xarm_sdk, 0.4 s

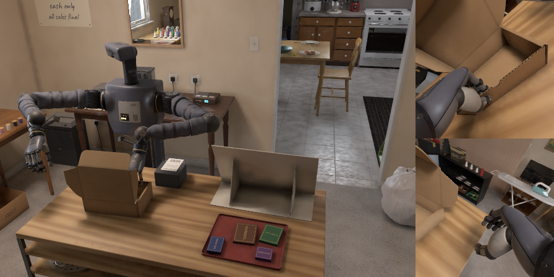R 635 -167 166, 9 33 -94, 98 12 13, 45, tips 15 17 124, 21 77 125, 4 77 125, -12 78 122, -28 80 109. L 544 176 58, 1 0 -100, -100 9 -1, 0, tips 16 -39 124, 22 -51 126, 5 -51 125, -12 -52 120, -27 -49 109. Base. Camera 1845 807 945, -88 -20 -43, -21 98 -3
right.set_servo_cartesian([635.4, -167.5, 166.2, 172.0, -18.1, 99.3])
right.set_gripper_position(397)
right.move_thumb(15.0, 17.0, 124.0)
right.move_index(21.0, 76.7, 125.4)
right.move_middle(3.7, 77.0, 125.4)
right.move_ring(-12.3, 77.9, 121.9)
right.move_little(-27.5, 80.2, 109.4)
left.set_servo_cartesian([544.4, 175.8, 58.1, -179.6, 0.0, -95.0])
left.set_gripper_position(0)
left.move_thumb(16.0, -39.2, 123.7)
left.move_index(21.7, -51.5, 125.7)
left.move_middle(5.3, -50.6, 125.4)
left.move_ring(-12.2, -51.5, 119.6)
left.move_little(-26.9, -48.8, 109.2)
base.move(0.0, 0.0, 0.0)

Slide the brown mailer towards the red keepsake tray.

right.set_servo_cartesian([662.9, -142.3, 166.8, 173.2, -20.8, 96.2])
right.set_gripper_position(366)
right.move_thumb(15.1, 18.2, 123.9)
right.move_index(21.0, 75.5, 125.1)
right.move_middle(3.7, 75.4, 125.4)
right.move_ring(-12.3, 76.2, 121.9)
right.move_little(-27.5, 77.2, 109.4)
left.set_servo_cartesian([541.7, 176.3, 62.1, -179.5, 0.0, -94.9])
left.set_gripper_position(24)
left.move_thumb(16.2, -35.9, 124.0)
left.move_index(22.3, -55.2, 125.9)
left.move_middle(5.0, -54.1, 125.4)
left.move_ring(-12.2, -55.5, 119.6)
left.move_little(-26.8, -51.9, 109.3)
